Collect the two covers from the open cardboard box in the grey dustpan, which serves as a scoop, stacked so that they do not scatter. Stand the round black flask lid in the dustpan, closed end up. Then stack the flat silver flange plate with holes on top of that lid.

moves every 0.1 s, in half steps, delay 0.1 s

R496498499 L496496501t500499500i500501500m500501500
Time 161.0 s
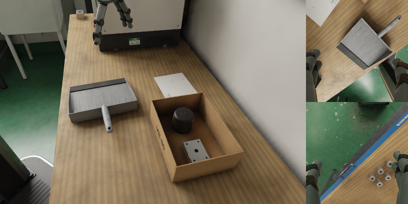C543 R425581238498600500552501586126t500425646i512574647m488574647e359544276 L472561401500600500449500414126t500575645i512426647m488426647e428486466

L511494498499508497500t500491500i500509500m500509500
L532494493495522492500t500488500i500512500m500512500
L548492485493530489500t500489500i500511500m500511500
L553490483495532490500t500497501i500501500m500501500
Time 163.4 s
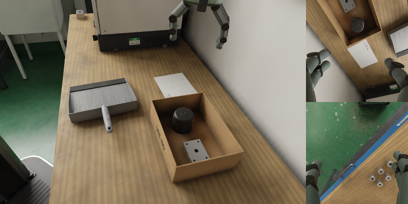C543 R425581238498600500551501586126t500425646i512574647m488574647e359544276 L530549370506599514404502529101t500560645i512441647m488441647e453513387

L518488485504510501500
L506494494501504498500
hold
hold
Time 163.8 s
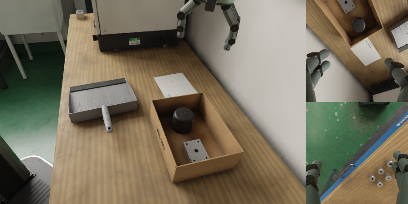C543 R425581237498600500551501586126t500425646i512574647m488574647e358544276 L534548367506598517407500536101t500560645i512441647m488441647e456504382

L495496502
hold
L496498501
R498504499 L496504501
R497512501e503512497 L496512501e503508497
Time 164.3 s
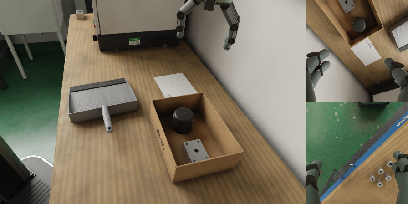C543 R425581238498600500551501586126t500425646i512574647m488574647e358544276 L534548367506598517407500535101t500560645i512441647m488441647e456505382

R497524501e503526497 L496522501e503520497
R497532501e503536497 L496532501e503530497
R498540499e503538499 L497538501e501534496
R498548499e501542498 L497548501e501538498
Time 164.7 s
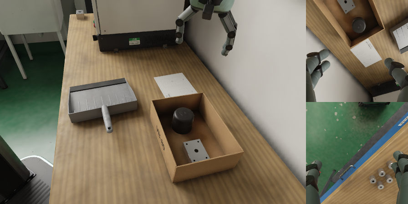C543 R425586238498600500551501586126t500425646i512574647m488574647e358549276 L534553367506598516406500535101t500560645i512441647m488441647e456510382

R497550501e501542498 L496550501e501540498
R497544501e503540499 L496544501e501536498
R497542501e503540499 L496540501e501536496
R497538501e503540499 L496536501e503534497
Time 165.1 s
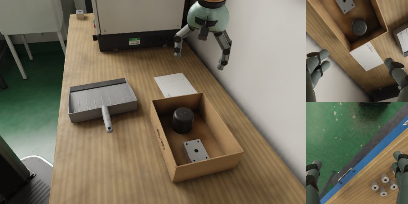C543 R425597238498600500551501586126t500425646i512574647m488574647e358558276 L534563367506598517406500535101t500560645i512441647m488441647e456519382

R497540501e503540499 L496540501e501536498
R497540501e503540497 L496540501e501536498
R498542499e503540497 L497540501e503536499
R498540499e503542497 L497538501e503536497
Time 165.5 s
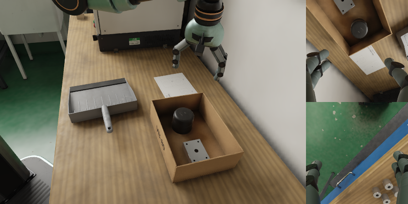C543 R425605238498600500551501586126t500425646i512574647m488574647e358567277 L534572367506598516406500535101t500560645i512441647m488441647e456528382

R498542499e503544497 L496540501e503538497
R497540501e503542499 L496540501e501538498
R497542501e503540499 L496542501e501538498
R497540501e503540499 L495540502e501536498
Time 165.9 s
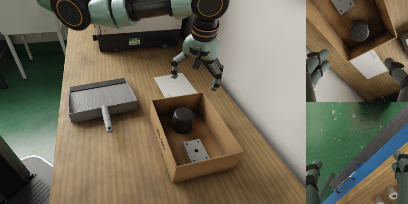C543 R425615238498600500551501586126t500425646i512574647m488574647e358576276 L534581367506598517406500535101t500560645i512441647m488441647e456537382

R497540501e503540497 L496538501e503536499
R498540499e503540497 L497538501e503534497
R498540499e503540497 L497538501e503536497
R498538499e503540497 L497540501e501536498
